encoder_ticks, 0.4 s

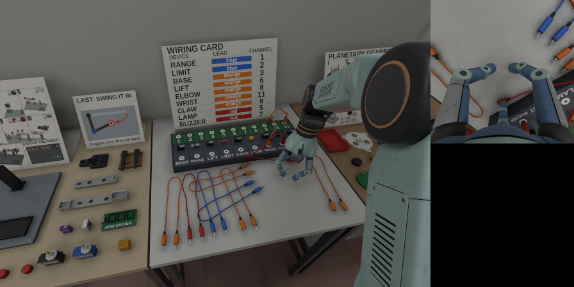R joints 19 23 96 9 64 -48, 416 -124 42, -20 15 -97, 90 42 -12, 74, tips 0 -21 146, 19 11 147, -78 49 141. Torso joints 146. Base. Camera 62 195 598, 68 -13 -72, -19 -98 0
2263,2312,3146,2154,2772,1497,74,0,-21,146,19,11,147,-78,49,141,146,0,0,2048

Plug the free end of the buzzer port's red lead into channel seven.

2276,2286,3211,2159,2761,1485,62,0,-22,147,19,11,147,-68,32,149,146,0,0,2048
